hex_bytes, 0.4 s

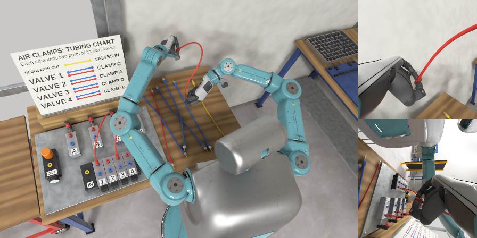R 135 860 603, -70 71 8, -28 -17 -94, 2, tips 18 35 106, 19 58 107, 7 45 62. L 97 799 828, 57 76 31, 8 32 -94, 2, tips 18 -34 106, 19 -58 107, 7 -45 62. Base. Camera 1125, 11 86 50, 99 -12 0

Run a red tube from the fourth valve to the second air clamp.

800800800800800800FFF800800800800800800800800800800800800800800800FE980080080080080080080080080047FB5FA84
